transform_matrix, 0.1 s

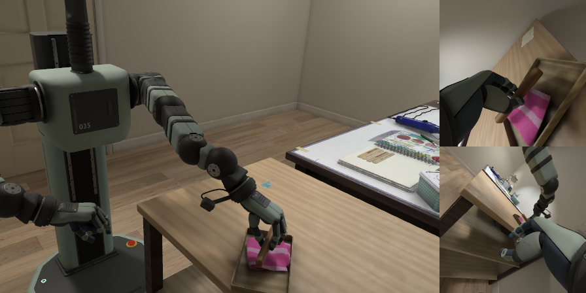R 478 -152 32, 17 39 -91, 39 82 42, 16, tips 13 20 104, 13 59 105, 5 37 62, -8 33 55. L 748 114 54, 14 10 -98, -91 -38 -17, 8, tips 14 -27 104, 18 -48 105, 3 -48 104, -11 -47 102. Camera 1144 -387 544, -69 61 -39, 64 76 5
right matrix: -0.907 0.386 0.169 0.478 0.421 0.819 0.390 -0.152 0.012 0.425 -0.905 0.032; gripper: 0.016; thumb: 0.013 0.020 0.104; index: 0.013 0.059 0.105; middle: 0.005 0.037 0.062; ring: -0.008 0.033 0.055
left matrix: 0.396 -0.907 0.143 0.748 -0.918 -0.384 0.102 0.114 -0.038 -0.171 -0.984 0.054; gripper: 0.008; thumb: 0.014 -0.027 0.104; index: 0.018 -0.048 0.105; middle: 0.003 -0.048 0.104; ring: -0.011 -0.047 0.102

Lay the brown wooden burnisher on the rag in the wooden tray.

right matrix: -0.907 0.386 0.168 0.478 0.421 0.819 0.390 -0.152 0.013 0.424 -0.905 0.032; middle: 0.005 0.037 0.063; ring: -0.008 0.034 0.055
left matrix: 0.404 -0.904 0.140 0.748 -0.914 -0.392 0.105 0.116 -0.040 -0.171 -0.985 0.053; gripper: 0.000; thumb: 0.015 -0.056 0.090; index: 0.016 -0.030 0.097; middle: 0.004 -0.041 0.101; ring: -0.010 -0.043 0.101
